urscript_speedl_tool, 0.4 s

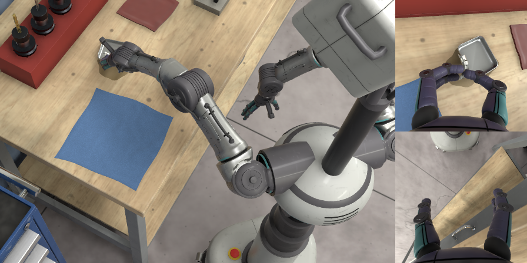R 255 1429 822, 0 100 0, -96 0 -29, 83, tips 0 -50 96, 8 49 97, -8 49 97. L -173 1362 943, -38 77 51, 70 -12 70, 2, tips 0 9 84, 8 -2 83, -8 -7 85. Camera 2334, 5 88 47, 100 -5 0

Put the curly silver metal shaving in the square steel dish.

speedl(in_tool([0.000, 0.000, 0.000, 0.00, 0.00, 0.00]), a=5) # right
rq_move(0) # right
set_thumb([0.000, 0.000, 0.000]) # right
set_index([0.000, 0.000, 0.000]) # right
set_middle([0.000, 0.000, 0.000]) # right
speedl(in_tool([0.012, 0.102, 0.076, -0.17, 0.45, 0.52]), a=5) # left
rq_move(255) # left
set_thumb([0.000, 0.000, 0.000]) # left
set_index([0.000, 0.000, 0.000]) # left
set_middle([0.000, 0.000, 0.000]) # left
